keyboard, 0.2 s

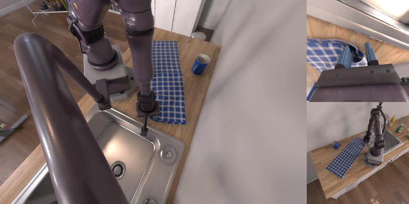R -23 481 168, 0 100 0, -100 0 -7, 38. Camera 506, 0 90 45, 100 0 0

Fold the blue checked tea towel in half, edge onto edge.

> f4 x12
